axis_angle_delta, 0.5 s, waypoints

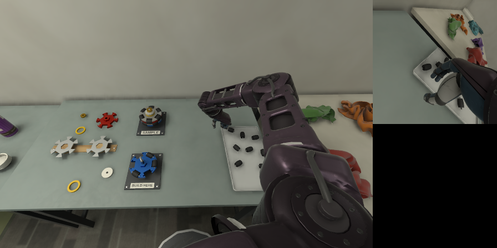R 456 -432 86, 4 8 -100, -39 -92 -8, 36, tips 12 15 104, 20 64 105, 5 64 105, -8 34 55, -17 33 50. Base. Head -31 50. Camera 117 -42 691, 55 -33 -77, -51 -86 0

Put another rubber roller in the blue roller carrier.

position: -6.7 -10.5 -3.3; rotation: -0.26 0.18 -0.95 15.1; thumb: 0.0 0.0 0.0; index: 0.0 0.0 0.0; middle: 0.0 0.0 0.0; ring: 0.0 0.1 -0.1; little: 0.0 0.0 0.0
base: 0.0 0.0 0.0
